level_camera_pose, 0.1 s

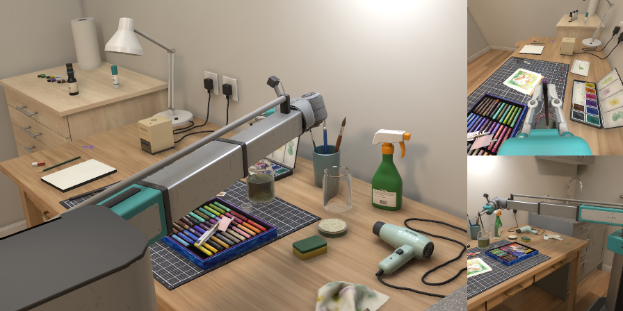R 10 580 1667, -79 28 54, 57 0 82, 6. Camera 826, -3 38 92, 100 7 0
R502645667421528554557500582006

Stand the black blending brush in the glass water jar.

R502651667420526555557500582000
